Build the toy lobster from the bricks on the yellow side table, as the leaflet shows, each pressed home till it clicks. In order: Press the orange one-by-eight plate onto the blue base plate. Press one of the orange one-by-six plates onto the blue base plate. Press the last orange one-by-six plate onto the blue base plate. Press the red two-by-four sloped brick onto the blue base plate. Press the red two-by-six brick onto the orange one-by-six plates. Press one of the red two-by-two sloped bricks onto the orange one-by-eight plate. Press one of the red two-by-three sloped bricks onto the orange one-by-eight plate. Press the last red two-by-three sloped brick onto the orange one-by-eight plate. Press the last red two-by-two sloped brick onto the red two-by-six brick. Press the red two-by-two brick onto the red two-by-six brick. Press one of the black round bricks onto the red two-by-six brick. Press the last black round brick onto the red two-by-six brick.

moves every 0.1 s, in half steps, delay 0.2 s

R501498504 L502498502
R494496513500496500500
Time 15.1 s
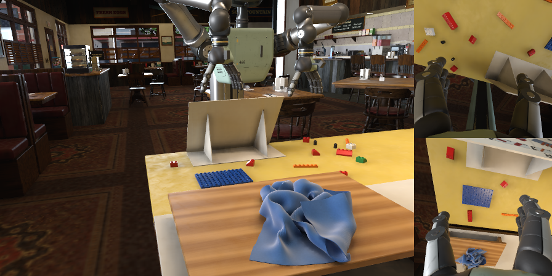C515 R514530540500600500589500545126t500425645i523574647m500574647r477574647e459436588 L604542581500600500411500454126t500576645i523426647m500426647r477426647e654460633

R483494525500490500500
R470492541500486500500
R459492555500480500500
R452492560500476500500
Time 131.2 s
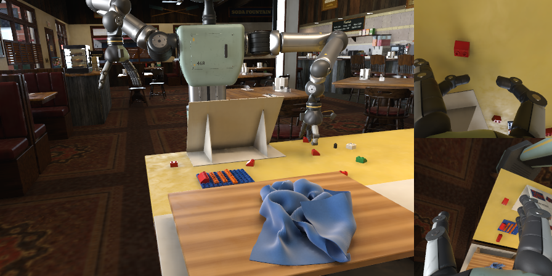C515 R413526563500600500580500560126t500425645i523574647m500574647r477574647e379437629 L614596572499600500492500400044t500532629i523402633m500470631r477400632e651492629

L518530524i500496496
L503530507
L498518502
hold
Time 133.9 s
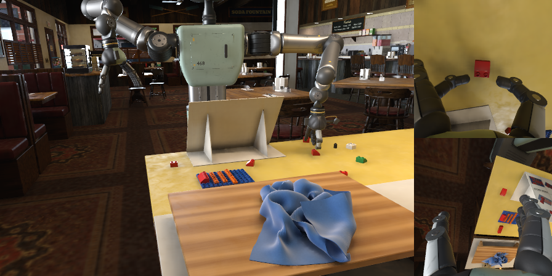C515 R415529557516599496585488551126t500425645i523574647m500574647r477574647e371450627 L619604579499600500490500401044t500532629i523398629m500470631r477400632e651494634

R515526462500514476500e470570474
R520530457501514474500e474574467
R526534456503514474500e477578459
R533536453505512474500e482580452
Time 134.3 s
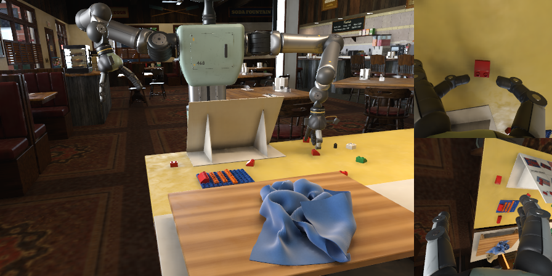C515 R418534548534594494586472542126t500425645i523574647m500574647r477574647e364465621 L619604579499600500490500401044t500532629i523397629m500470631r477400632e651494634

R539540452507510475500e490578445
R548542452510510478500
R556544449512508480500
R562548453512506480500
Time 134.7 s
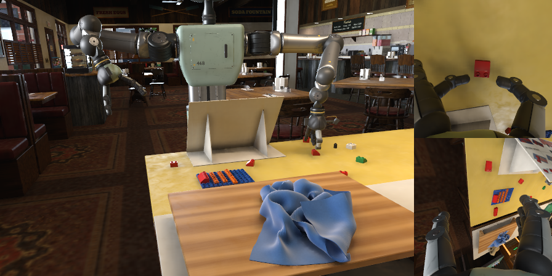C515 R426542537551586495582453532126t500425645i523574647m500574647r477574647e361482609 L619604579499600500490500401044t500532629i523397629m500470631r477400632e652493633

R572548452513502482500e521572419
R580546454514500488500e531562408
R588544455514498492500
R591544462515496497500e550538406
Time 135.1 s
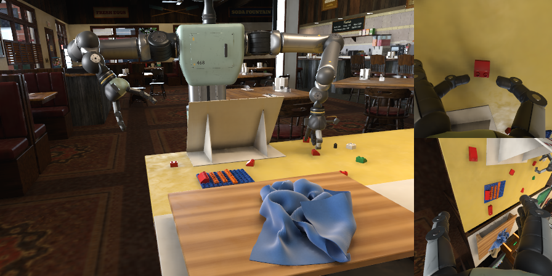C515 R441553527562578502576439524126t500425645i523574647m500574647r477574647e366497590 L619604579500600500490500401044t500532629i523397629m500470631r477400632e652494634

R592542466514494501500e558524405
R589540468511494504500e564516408
R588540474509492508500e570510409
R584536475508492514500e575500412
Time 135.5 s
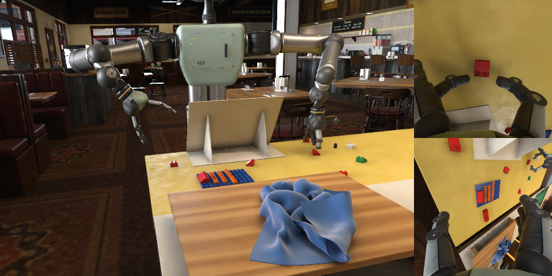C515 R461563518563576513574435519126t500425645i523574647m500574647r477574647e378504570 L619604579499600500490500401044t500532629i523397629m500470631r477400632e652493634

R580532476505492517500e581490415
R569528478502492521500e583482426
R561524477500492522500e585474437
R553522477498492524500e588470441
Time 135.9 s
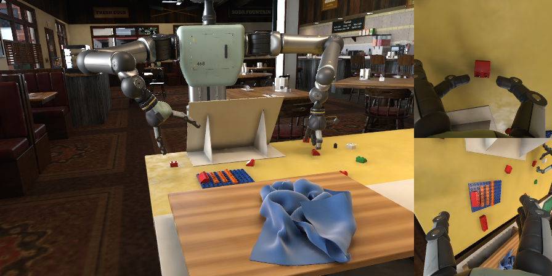C515 R479571512554581522579442521126t500425645i523574647m500574647r477574647e395502552 L619604579499600500490500401044t500532629i523397629m500470631r477400632e652494634

R544516474493494525500e584464451
R536512472491494527500e585460457
R528506471489496524500e578462464
R522500468487496524500
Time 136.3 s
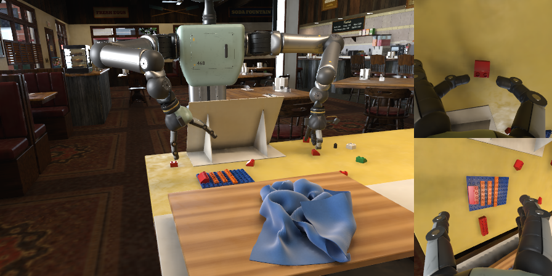C515 R490576506537590522587458526126t500425645i523574647m500574647r477574647e414494540 L619604579499600500490500401044t500532629i523397629m500470631r477400632e652494634

R516498466485496524500e573460477
R510494467486498522500
R506488467486498520500e561464489
R505488471486498520500
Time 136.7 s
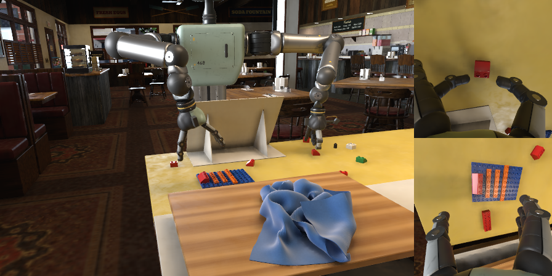C515 R494577498519597515592477532126t500425645i523574647m500574647r477574647e428486536 L619604579499600500490500401044t500532629i523397629m500470631r477400632e652493634

R505484472487500516500e552470495
R502484476489500514500
R500486480490500510500 L498498502
R499488484490500508500
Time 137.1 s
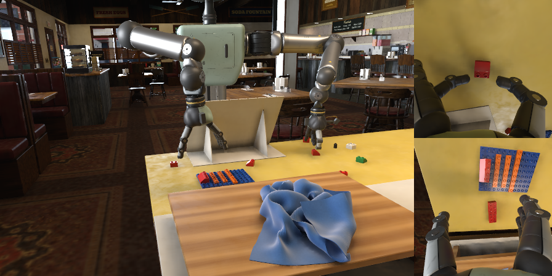C515 R495574491506600506594492534126t500425645i523574647m500574647r477574647e439480534 L620604579499600500490500401044t500532629i523397629m500470631r477400632e652494634

R498492489e522488500
R499494496497500504500
hold
hold
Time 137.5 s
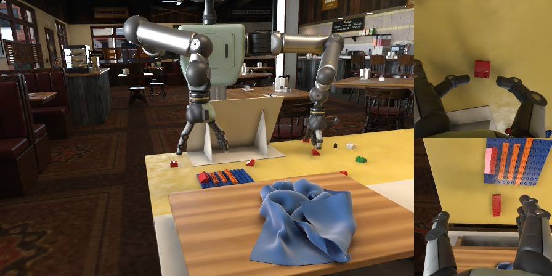C515 R495572487500600501594499534126t500425645i523574647m500574647r477574647e443477534 L619604579499600500490500401044t500532629i523397629m500470631r477400632e651494634

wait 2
R498500502
R496500501
R496500501
hold
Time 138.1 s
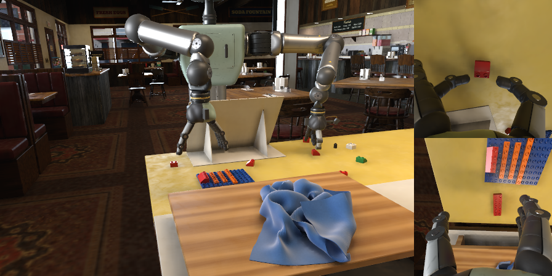C515 R495572487500600500594500534126t500425645i523574647m500574647r477574647e443477534 L620604579499600500490500401044t500532629i523397629m500470631r477400632e652494634

hold
R502506498t500501500i500499500m500499500r500499500
R509514496t500505500i500495500m500495500r500495500
R516522491t500508500i500492500m500492500r500492500
R521524488t500510500i500490500m500490500r500490500
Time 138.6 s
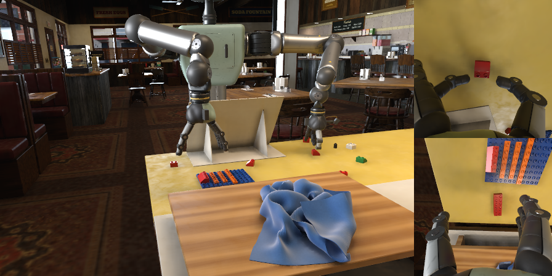C515 R496573487500600500594500534126t500425645i523573647m500573647r477573647e445478534 L619604579499600500490500401044t500532629i523397629m500470631r477400632e652494634

R525526488t500510500i500490500m500490500r500490500
R525526486t500508500i500489500m500489500r500489500
R525528488t500507499i500489499m500489499r500489499
R522528490t500506499i500489499m500489499r500489499
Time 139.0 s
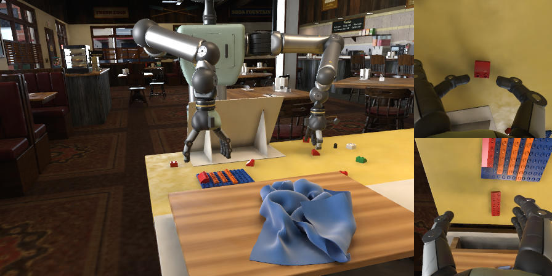C515 R501579484499600500594500534107t500436646i523561647m500561647r477561647e453483534 L620604579499600500490500401044t500532629i523397629m500470631r477400632e652494634

R523526488t500506500i500489500m500489500r500489500
R523526488t500507500i500489500m500489500r500489500
R524526490t500508499i500489500m500489500r500489500
R522528492t500509500i500488500m500488500r500488500
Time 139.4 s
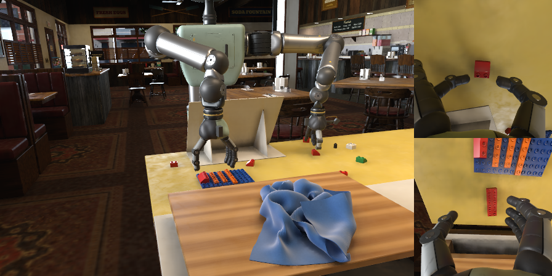C515 R506585480499600501594500534088t500443645i523548646m500548646r477548646e463489535 L620604579499600500490500401044t500532629i523397629m500470631r477400632e652494634

R520528490t500510500i500488500m500488500r500488500
R520530490t500510500i500495500m500495500r500495500
R516532493t500510500i500495500m500495500r500495500
R511532496t500510500
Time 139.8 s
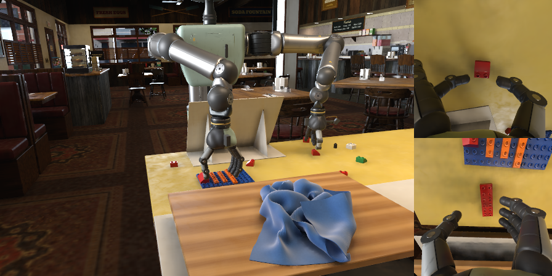C515 R512592477500600501594500534066t500452645i523535647m500535647r477535647e476497538 L620604579499600500490500401044t500532629i523397629m500470631r477400632e652494634

R504530501t500510500
R500526502t500503500i500497500m500497500r500497500
R495520503498500500500t500513498i500492499m500492499r500492499
R495514503t500502500i500499500m500499500r500499500
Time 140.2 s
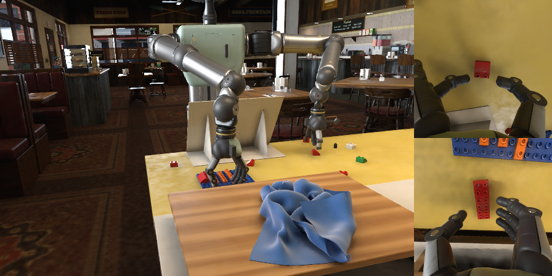C515 R514599476499600501594500534052t500462645i523532647m500532647r477532647e484505543 L620604579499600500490500401044t500532629i523397629m500470631r477400632e652494634

Rt500504499i500499500m500499500r500499500
Rt500499500i500504500m500504500r500504500
Ri500503500m500503500r500503500
R497498506
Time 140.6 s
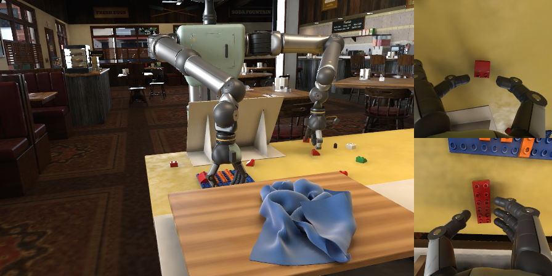C515 R514602476500600500594500534044t500467645i523529646m500529646r477529646e484506543 L619604579499600500490500401044t500532629i523397629m500470631r477400632e652494634

hold
hold
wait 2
R495496507
hold
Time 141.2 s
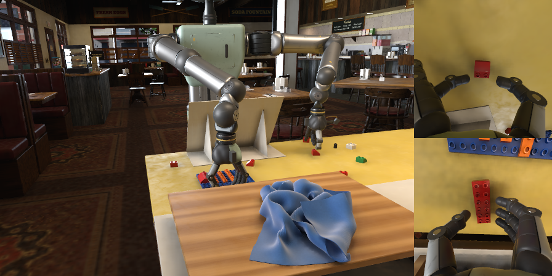C515 R514602476500600500594501534047t500467644i523532646m500532646r477532646e484507543 L620604579499600500490500401044t500532629i523397629m500470631r477400632e652494634

hold
hold
R497502506
R497506506
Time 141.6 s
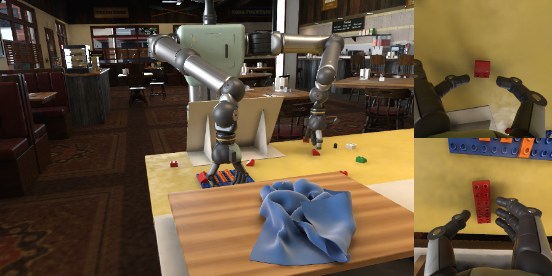C515 R514602476500600500594501534047t500467644i523532646m500532646r477532646e484506543 L620604579499600500490500401044t500532629i523397629m500470631r477400632e652494634

R497510506
R497510506500500498500
R499512506
R497512506e502508502
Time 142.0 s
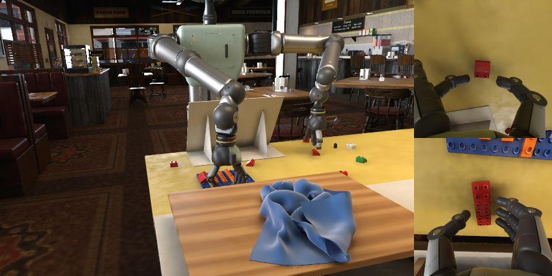C515 R514604476500600500594500534047t500467644i523532646m500532646r477532646e484508544 L620604579499600500490500401044t500532629i523397629m500470631r477400632e652494634

R497510506e498502500
R495506503
hold
hold
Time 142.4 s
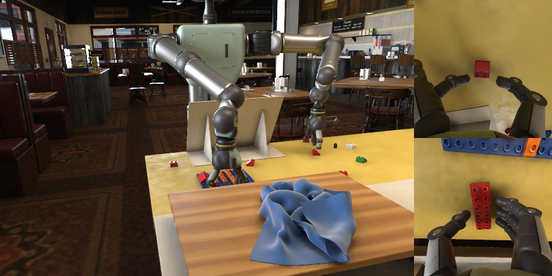C515 R514607476500600500594500534047t500467644i523532646m500532646r477532646e484509544 L620604579499600500490500401044t500532629i523397629m500470631r477400632e652494634

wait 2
Rt500501500i500499500m500499500r500499500
Rt500504500i500495500m500495500r500495500
hold
Rt500504500
Rt500504500i500496500m500496500r500496500
